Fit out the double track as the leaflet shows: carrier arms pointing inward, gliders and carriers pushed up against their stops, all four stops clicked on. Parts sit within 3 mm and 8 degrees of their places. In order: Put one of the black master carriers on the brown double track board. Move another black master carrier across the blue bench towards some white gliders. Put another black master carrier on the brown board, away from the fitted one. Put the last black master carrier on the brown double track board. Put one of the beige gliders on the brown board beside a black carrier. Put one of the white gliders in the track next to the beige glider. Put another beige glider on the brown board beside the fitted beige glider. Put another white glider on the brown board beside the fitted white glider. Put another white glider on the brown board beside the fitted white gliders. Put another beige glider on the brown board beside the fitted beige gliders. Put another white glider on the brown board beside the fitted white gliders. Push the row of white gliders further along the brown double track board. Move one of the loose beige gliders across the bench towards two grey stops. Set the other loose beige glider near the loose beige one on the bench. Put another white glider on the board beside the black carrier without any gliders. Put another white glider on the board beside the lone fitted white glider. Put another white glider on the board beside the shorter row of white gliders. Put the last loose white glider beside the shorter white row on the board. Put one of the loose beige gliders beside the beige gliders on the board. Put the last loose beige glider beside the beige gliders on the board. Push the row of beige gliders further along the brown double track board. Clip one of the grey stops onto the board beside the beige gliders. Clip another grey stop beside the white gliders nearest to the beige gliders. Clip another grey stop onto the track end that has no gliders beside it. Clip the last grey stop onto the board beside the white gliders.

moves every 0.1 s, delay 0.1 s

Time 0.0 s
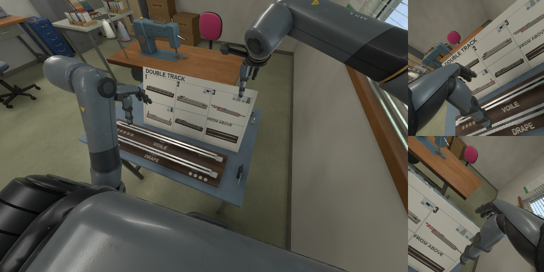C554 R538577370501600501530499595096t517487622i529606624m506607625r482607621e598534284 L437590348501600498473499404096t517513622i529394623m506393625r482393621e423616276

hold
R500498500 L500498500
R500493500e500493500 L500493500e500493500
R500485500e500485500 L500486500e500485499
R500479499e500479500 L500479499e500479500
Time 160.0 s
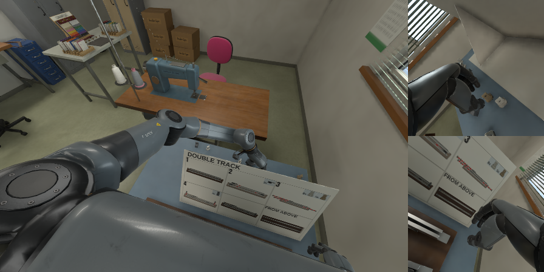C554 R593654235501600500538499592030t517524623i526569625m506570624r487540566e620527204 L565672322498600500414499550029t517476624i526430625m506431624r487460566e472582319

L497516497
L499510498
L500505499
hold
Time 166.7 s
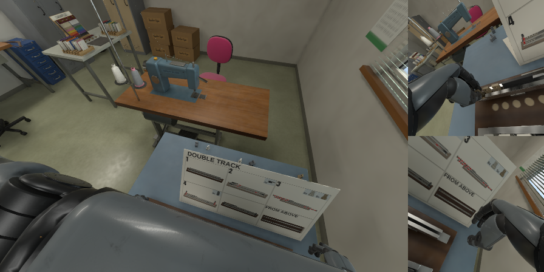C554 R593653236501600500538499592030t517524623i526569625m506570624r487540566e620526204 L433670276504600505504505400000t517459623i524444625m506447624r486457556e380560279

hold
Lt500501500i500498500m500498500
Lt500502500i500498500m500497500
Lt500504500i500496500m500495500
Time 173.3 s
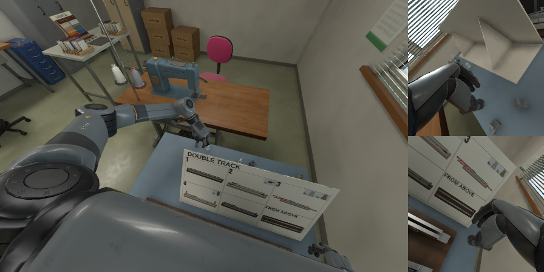C554 R592653235501600500538499592030t517524623i526569625m506570624r487540566e620526204 L500657357500600497428502569029t517476623i526430625m506431625r487460566e429576322

L529512518503524501500
L520520513502517501500
L509522507501509500500
L502518502
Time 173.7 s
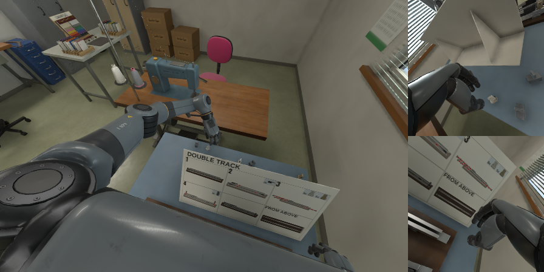C554 R592654235501600500538499592030t517524623i526569625m506570624r487540566e620526204 L510663362499600499449500586029t517476623i526430625m506431625r487460566e451580324

L498511500
hold
hold
hold
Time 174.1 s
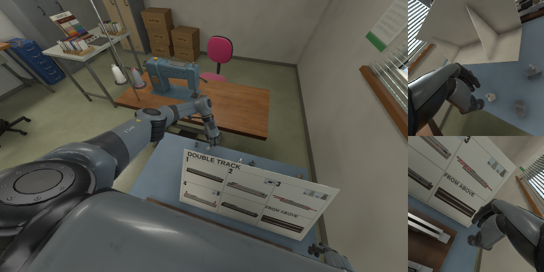C554 R593653235501600500538499592030t517524623i526569625m506570624r487540566e620526204 L510666362499600500449500586029t517476623i526430625m506431625r487460566e457583322

hold
hold
L497508498501500500500
L495515496501500501500
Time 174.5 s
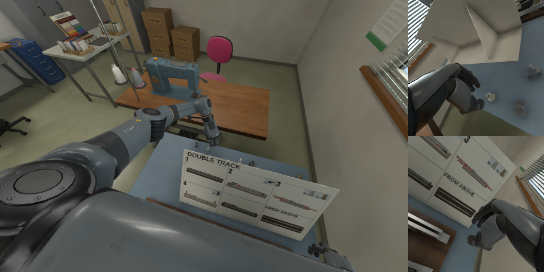C554 R592653235501600500538499592030t517524623i526569625m506570624r487540566e620526204 L510667362499600500449499586029t517476623i526430625m506431625r487460566e457582322

L495520495
L495521496
L496518497e516509490
L497511499e516506491
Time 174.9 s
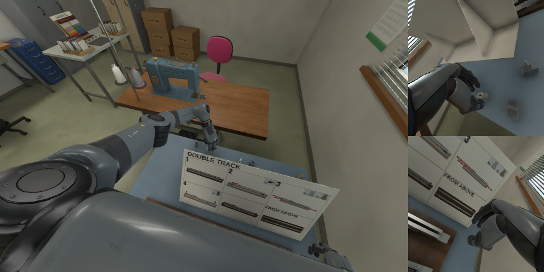C554 R592654235501600500538499592030t517524623i526569625m506570624r487540566e620526204 L507676360498600500449499586029t517476623i526430625m506431625r487460566e460586319

L499505500
hold
hold
hold
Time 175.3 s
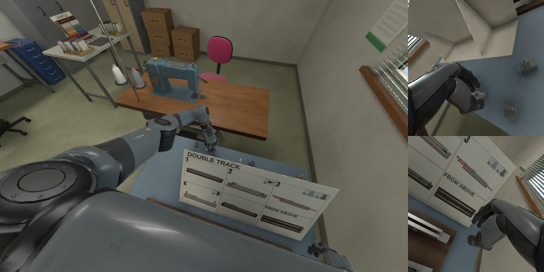C554 R593654235501600500538499592030t517524623i526569625m506570624r487540566e620527203 L507678360498600501449498586029t517476623i526430625m506431625r487460566e464589317

hold
Lt500495500i499507500m500505500
hold
Lt500495500i499507499m500505500
Lt500496500i499507499m500505500
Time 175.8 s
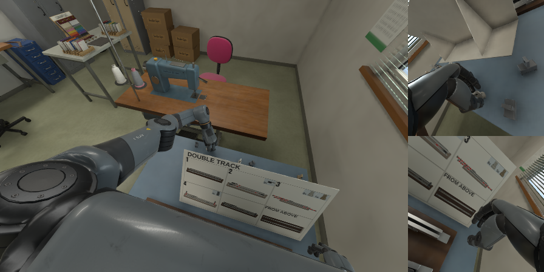C554 R592654236501600500538499592030t517524623i526569625m506570624r487540566e620527204 L507678360498600501449498586020t517472624i525436625m506435625r487460566e464589317

Lt500496500i499506500m500505500
Lt500496500m500505500
Lt500496500i500505500m500505500
Lt500496500i499506500m500505500
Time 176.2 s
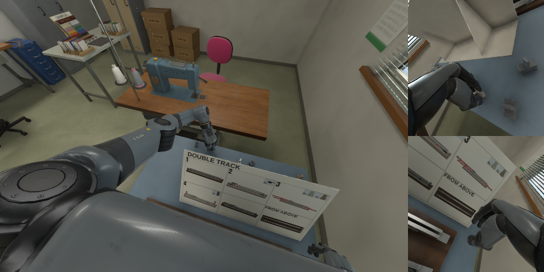C554 R592654235501600500538499592030t517524623i526569625m506570624r487540566e620527204 L507678360498600501449498586009t517468624i524443625m506441625r487460566e464589317

Lt500496500m500505500
Lt500495500m500505500
L500495500t500497499i500503499m500501499
L500484500t501492497i500505498m500503498r500500498
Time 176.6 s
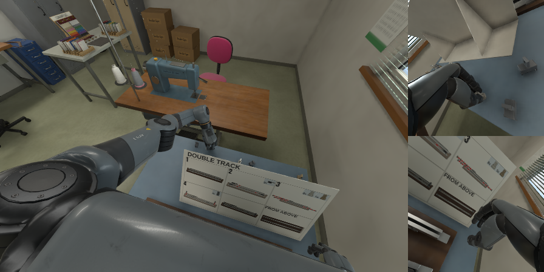C554 R592654236501600500538499592030t517524623i526569625m506570624r487540566e620527204 L507677360498600501449498586003t517465624i524447625m506445625r487460566e462588318

L499469500500499500500t501487496i499507497m500505497r500500497
L497453498500498500500t502487495m500505497
L489453492499490500500t502487496i499508497m500506497r500500497
L475464484497479500500r500500497e430477499
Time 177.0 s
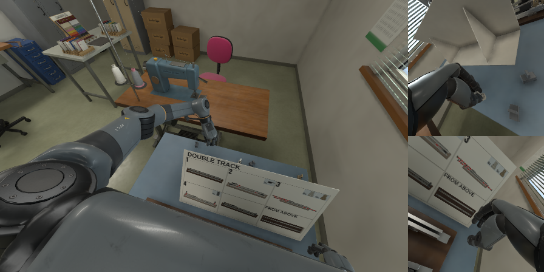C554 R592654235501600500538499592030t517524623i526569625m506570624r487540566e620527203 L506663360498600502446497584001t517464623i524447625m506445624r487460564e448581323

L464478479495471499500
L460487477495468498500r500500497
L460494475496467499500
L460497472497467500500
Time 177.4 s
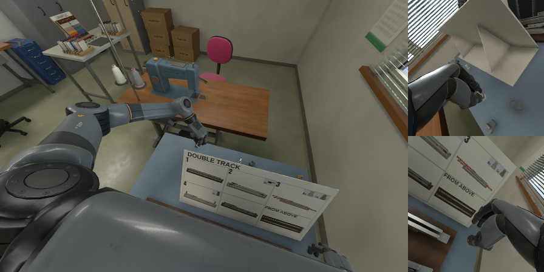C554 R593654235501600500538499592030t517524623i526569625m506570624r487540566e621527203 L491654351499600496416501555001t517464623i524447625m506446624r487460560e418573319

L460497468498467500500r500499498
L459498465499468501500
L459498461500469503500
L458500456501469506500r500499499
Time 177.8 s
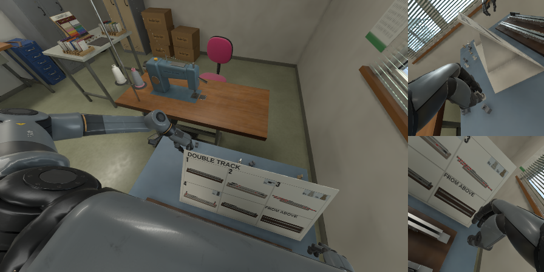C554 R593654235501600500538499592030t517524623i526569625m506570624r487540566e620527203 L473653337500600494400500509001t517464623i524447625m506446624r487459558e393563302

L459501453501469507500
L461501451500469506500
L465501450500470505500
L471502453500473503500
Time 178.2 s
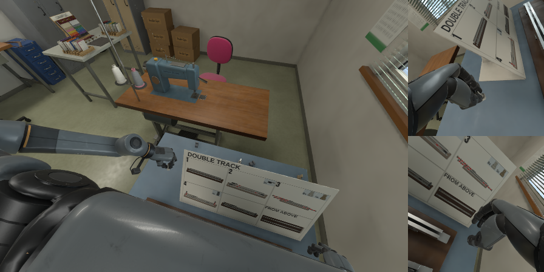C554 R593654236501600500538499592030t517524623i526569625m506570624r487540566e620527203 L455653317493600493408491463001t517464623i524447625m506446624r487458557e382543285

L473503455500474501500
L471505450501472500500
L471504444503470499500
L472503441504469498500
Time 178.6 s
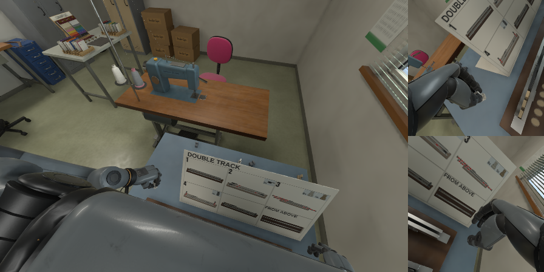C554 R592654235501600500538499592030t517524623i526569625m506570624r487540566e620527203 L441655292496600493435492424001t517464623i524447625m506446624r487458557e381530275

L472503439505468497500
L473505441506469498500
L474509443506470499500
L482520456505477500500
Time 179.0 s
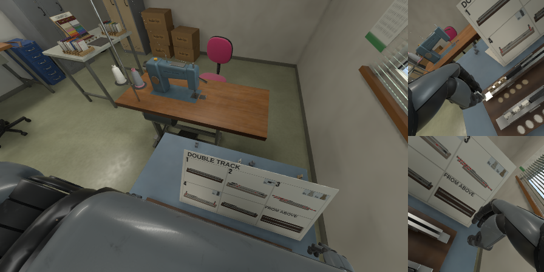C554 R592654236501600500538499592030t517524623i526569625m506570624r487540566e620527203 L430656270501600499471500404001t517464623i524447625m506446624r487458557e379535273

L491531472503486500500
L498532487
L501524497500498501500
L501513500
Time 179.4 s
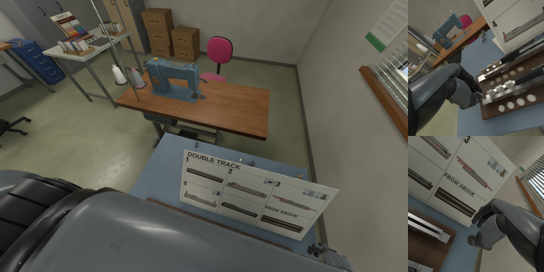C554 R593654236501600500538499592030t517524623i526569625m506570624r487540566e621527203 L427668259502600504490504401001t517464623i524447625m506446624r487458557e376557268

hold
hold
hold
hold
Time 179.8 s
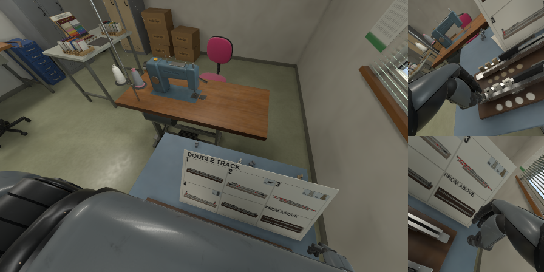C554 R593654236501600500538499592030t517524623i526569625m506570624r487540566e620527203 L427669259501600503490504401001t517464623i524447625m506446624r487458557e376558267

L500500501500501500500
L501502500500503499500
L503504500499505498500
L503504499499505498500
L502503499500503499500
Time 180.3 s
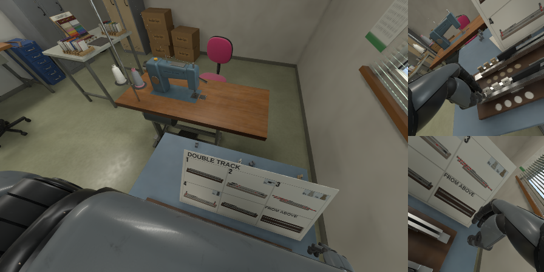C554 R592654236501600500538499592030t517524623i526569625m506570624r487540566e620527203 L428670259503600503486503401001t517464623i524447625m506446624r487458557e376558268

Li499509497m500505499r500499499
hold
L500500500
hold
hold
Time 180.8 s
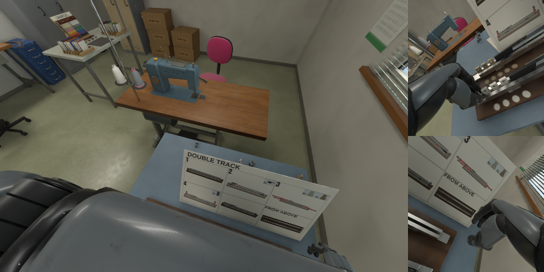C554 R592654236501600500538499592030t517524623i526569625m506570624r487540566e620527203 L428671259504600503483503402001t517464623i524448625m506446625r486457556e376559268

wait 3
L499501499
L498501498
L498502498
hold
L500500500
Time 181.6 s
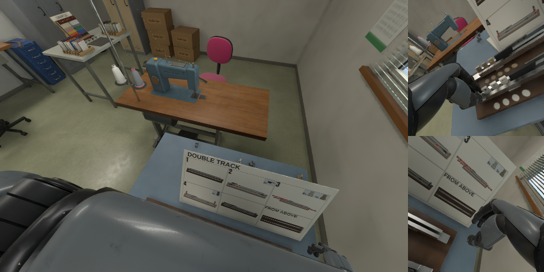C554 R592654236501600500538499592030t517524623i526569625m506570624r487540566e620527203 L428671258504600503483503402001t517464623i524448625m506446625r486457556e376559268

hold
L500501500
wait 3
Lt502489497i499506498m500504498
Lt501496499i500502499m500501499
Lt500501500i500499500m500499500
Lt500501500i500499500m500499500
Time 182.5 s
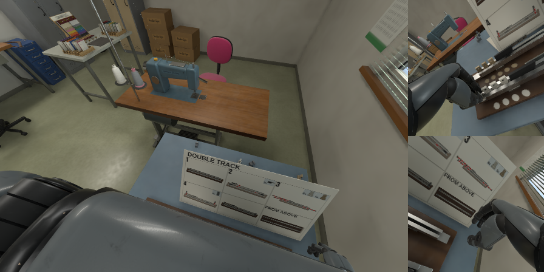C554 R592654236501600500538499592030t517524623i526569625m506570624r487540566e620527203 L428671258504600503483503401002t517465624i524447625m506446625r486457556e376559268

Lt500502500i500498500m500498500
L500501500t500502500i500498500m500497500
Lt500505500i501494500m500494500r500500501
Lt500510500i501489500m500489500r500501505
Lt500510500i501488499m500488500r500503506
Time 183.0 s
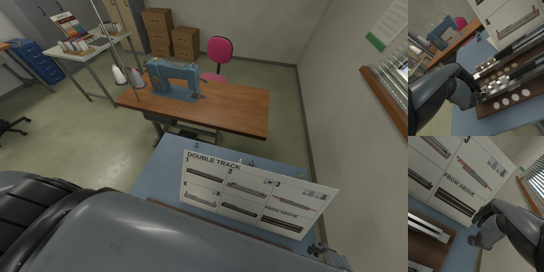C554 R593654235501600500538499592030t517524623i526569625m506570624r487540566e620527203 L428671258504600503483503401008t517468624i524444625m506442625r486457556e377559268

Lt500506500i501490500r500502507
Lt500501500i501494500r500501505
Lr500500504
hold
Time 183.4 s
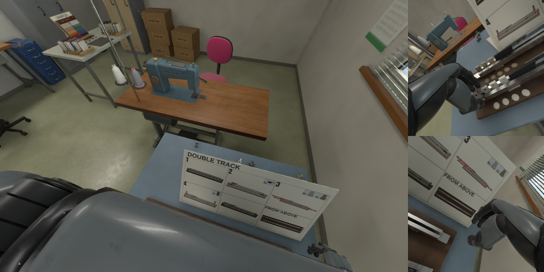C554 R593654235501600500538499592030t517524623i526569625m506570624r487540566e620527203 L428671258504600503483503401029t517477624i525431625m506430625r487460564e377559268

hold
L499500500r500500501
L493500503499503501500
L486500506497507502500
L487503513497508502500
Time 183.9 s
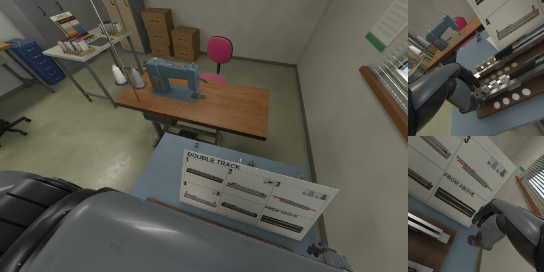C554 R592654236501600500538499592030t517524623i526569625m506570624r487540566e620527203 L427671259503600502481503402029t517476624i526430625m506430625r487460567e376558268

L492507518498507502500
L497508516
L500507511499501500500
L502504506
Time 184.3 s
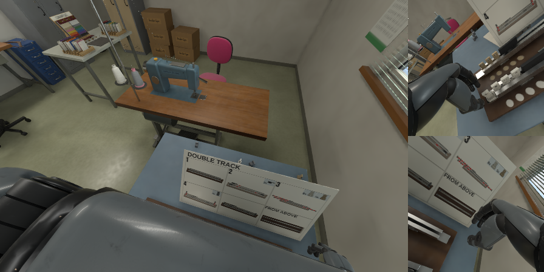C554 R593654235501600500538499592030t517524623i526569625m506570624r487540566e620527203 L423674265501600499472499404029t517476624i526430625m506430625r487460567e377554271

hold
hold
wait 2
L500499499
L502499497
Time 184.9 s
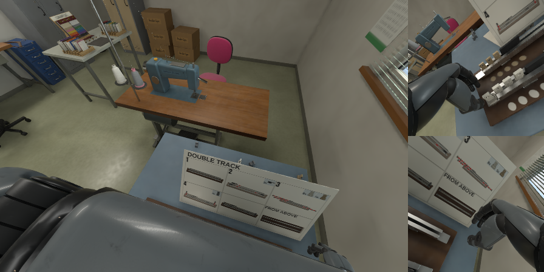C554 R593654235501600500538499592030t517524623i526569625m506570624r487540566e620527203 L423674266501600498472498404029t517476624i526430625m506430625r487460567e377554271

L503498496
L505498495
L505499496
L505500498
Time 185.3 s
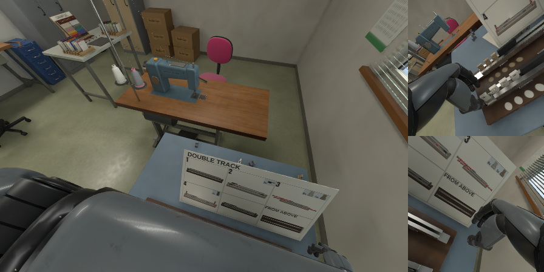C554 R593654235501600500538499592030t517524623i526569625m506570624r487540566e620527203 L425674265501600498472498404029t517476624i526430625m506430625r487460567e377554271

L505500499
L506500499
L506500499
L506500500
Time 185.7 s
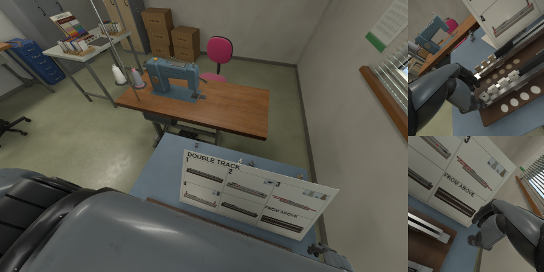C554 R593654235501600500538499592030t517524623i526569625m506570624r487540566e620527203 L427674264501600498472498404029t516476624i526430625m506430625r487460567e377556270

L506501500
L506501500
L505500499
L505500498
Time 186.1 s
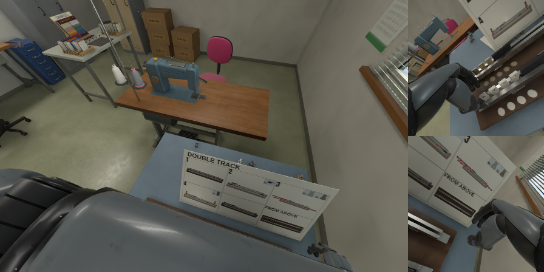C554 R593654235501600500538499592030t517524623i526569625m506570624r487540566e620527203 L429674264501600498472499404029t516476624i526430625m506430625r487460567e377557270

L505500498
hold
hold
hold
R508496506497496500500 L498492501t501501500
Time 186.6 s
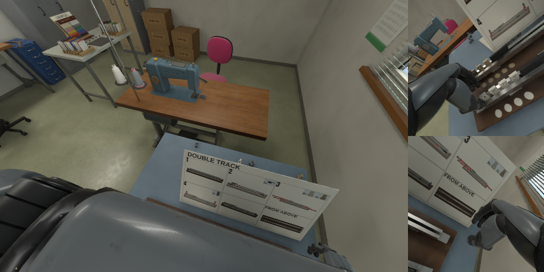C554 R593654235501600500538499592030t517524623i526569625m506570624r487540566e620527203 L431674263501600498472498404029t516476624i526430625m506430625r487460567e377558270

R517492512493492499500 L496482502
R530486521488487498500 L494470505
R539481528484483497500 L491462511
R546477532482480494500e479461515 L490467526
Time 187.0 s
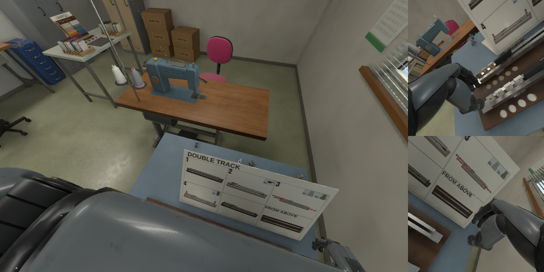C554 R601650242504599488525511596030t517524623i526569625m506570624r487540566e615513212 L429664265501600498472498404030t517477624i526430625m506430625r487460567e377544271

R550476534482478493500e483476497 L491478540t500499500
R549478535484477492500e494494486 L494487541500500500500
R549481536487476492500e504509485 L495490535
R543486539492473495500e513523485 L497493525
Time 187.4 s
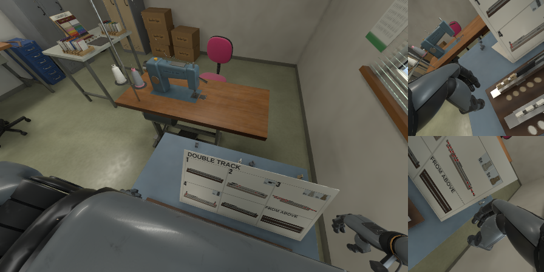C554 R622641255523592468495534594030t517524623i526569625m506570624r487540566e612509208 L426655280501600498472498404029t517476624i526430625m506430625r487460567e381529273

R538492541496470499500 L498496515
R533499541500469503500 L499498507
R527505540503469507500
R520508539504469510500 L500500501
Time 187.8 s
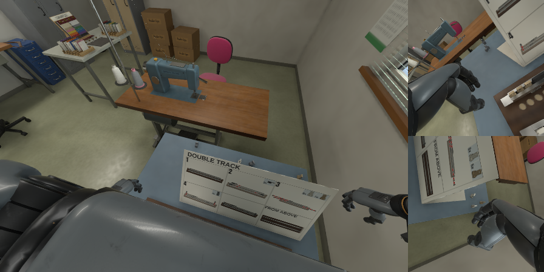C554 R638639273534591477456537582030t517524623i526569625m506570624r487540566e620525206 L425654286501600498472498404029t517476624i526430625m506430625r487460567e382527273

R514509538503469512500
R506510534502470512500
R498511530501470511500
R490511526500470509500
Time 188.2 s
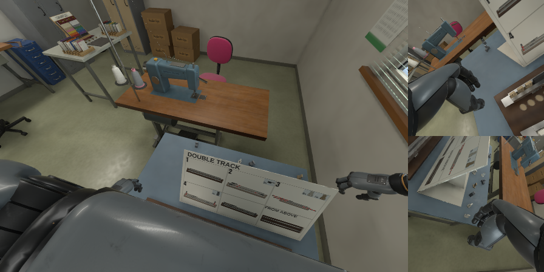C554 R641642286525597492422525558030t517524623i526569625m506570624r487540566e626541212 L425654286501600498472498404029t517476624i526430625m506430625r487460567e381527273

R484510523499470508500
R478510520498469506500
R474509518498469505500
R471509517498470504500
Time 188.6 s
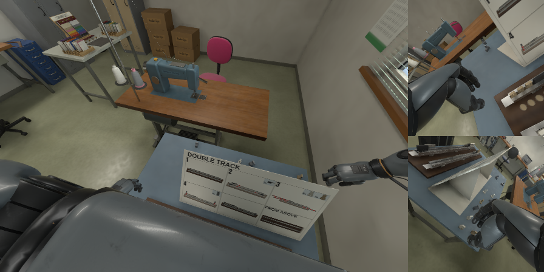C554 R634647296513599501402513516030t517524623i526569625m506570624r487540566e627557224 L425654286501600498472498404029t517476624i526430625m506430625r487460567e381527273

R468509516498469503500
R466509515498469503500
R464509513498469503500
R463508512499470502500
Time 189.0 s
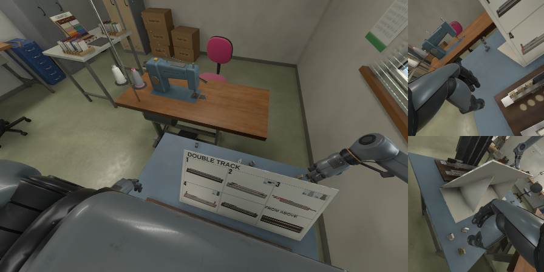C554 R621650302507600503405507470030t517524623i526569625m506570624r487540566e625565238 L425654286501600498472498404029t517476624i526430625m506430625r487460567e381527273

R462507511499469502500
R460507511499469502500
R459508510498469501500e487504531
R459508510498469501500
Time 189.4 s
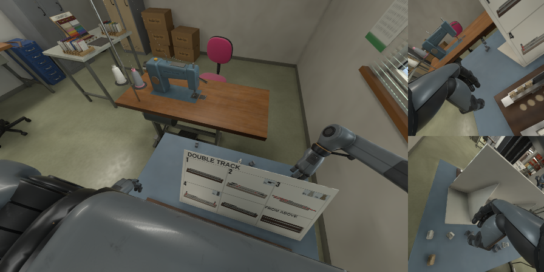C554 R605654306502600503428504431030t517524623i526569625m506570624r487540566e621569250 L425654286501600498472498404029t517476624i526430625m506430625r487460567e381527273

R460508511498469501500
R460509511498469501500
R462511510498470501500
R467517508499475500500
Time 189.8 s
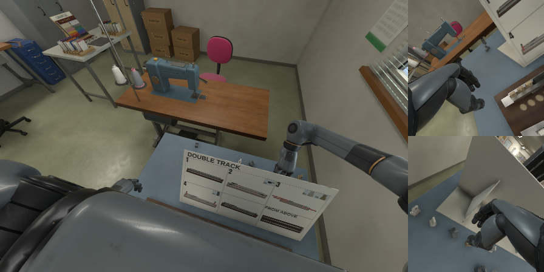C554 R589657310499600501468501405030t517524623i526569625m506570624r487540566e613571263 L425654286501600498472498404029t517476624i526430625m506430625r487460567e382527273

R475523506499482500500
R486522504500490500500
R495518501
R500511499
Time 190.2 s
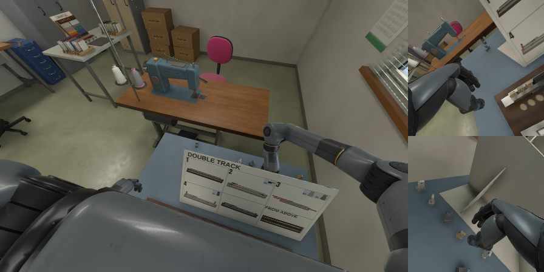C554 R579666313499600499496499400030t517524623i526569625m506570624r487540566e604576272 L425654286501600498472498404029t517476624i526430625m506430625r487460567e382527273

hold
hold
hold
hold
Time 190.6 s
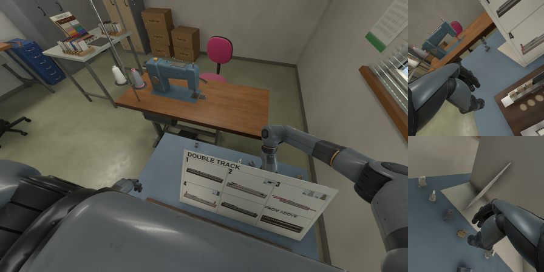C554 R579669313499600499496499400030t517524623i526569625m506570624r487540566e603577273 L425654286501600498472498404029t517476624i526430625m506430625r487460567e382527273

R503506500
R505513500
R505519500499500500500
R505520500
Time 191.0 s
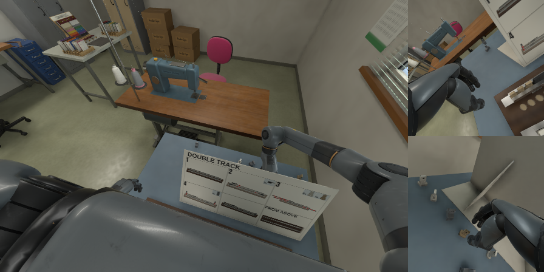C554 R580671313499600499496499400030t517524623i526569625m506570624r487540566e602579273 L425654286501600498472498404029t517476624i526430625m506430625r487460567e382527273

R504517499
R502511500
R501505500
hold
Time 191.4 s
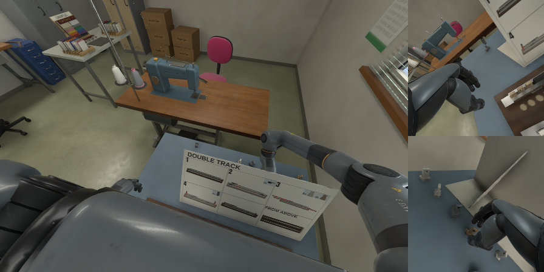C554 R581678313499600498496498400030t517524623i526569625m506570624r487540566e598582274 L425654286501600498472498404029t517476624i526430625m506430625r487460567e382527273

hold
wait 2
Rt500505500i499494500m500495500
hold
Ri499494500m500495500
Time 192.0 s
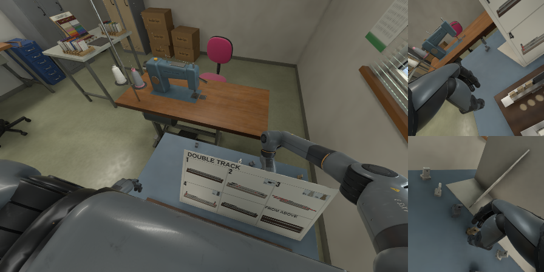C554 R581679313499600498496498400025t517526623i525567625m506568624r487540566e598583274 L425654286501600498472498404029t517476624i526430625m506430625r487460567e382527273

Rt500504500i499494499m500495500
Rt500504500i499494500m500495500
Ri499494500m500495500
Rt500504500i500495500m500495500
